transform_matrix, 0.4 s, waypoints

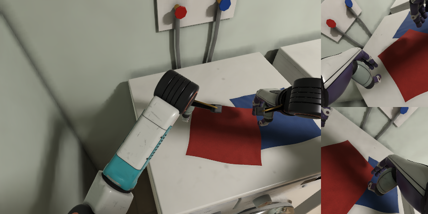R 533 -168 76, 0 0 -100, 97 -24 0, 24, tips 16 29 120, 21 67 122, 4 69 122, -12 71 120, -28 73 107. L 597 35 92, 0 0 -100, -88 47 0, 24, tips 15 -29 120, 21 -67 122, 4 -69 122, -12 -71 120, -28 -73 107. Camera 209 194 608, 64 -13 -76, -26 -97 -5
right matrix: 0.236 0.972 0.001 0.533 0.972 -0.236 0.001 -0.168 0.001 0.000 -1.000 0.076; gripper: 0.024; thumb: 0.016 0.029 0.120; index: 0.021 0.067 0.122; middle: 0.004 0.069 0.122; ring: -0.012 0.071 0.120; little: -0.028 0.073 0.107
left matrix: -0.466 -0.885 -0.002 0.597 -0.885 0.466 0.002 0.035 -0.001 0.003 -1.000 0.092; gripper: 0.024; thumb: 0.015 -0.029 0.120; index: 0.021 -0.067 0.122; middle: 0.004 -0.069 0.122; ring: -0.012 -0.071 0.120; little: -0.028 -0.073 0.107

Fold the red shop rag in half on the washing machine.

right matrix: 0.281 0.960 0.001 0.526 0.960 -0.281 0.001 -0.167 0.002 0.000 -1.000 0.038; gripper: 0.032; thumb: 0.015 0.024 0.122; index: 0.021 0.071 0.123; middle: 0.004 0.072 0.123
left matrix: -0.551 -0.835 0.003 0.604 -0.835 0.551 -0.004 -0.001 0.002 -0.005 -1.000 0.039; gripper: 0.032; thumb: 0.015 -0.024 0.122; index: 0.021 -0.071 0.123; middle: 0.004 -0.071 0.123; little: -0.027 -0.072 0.107
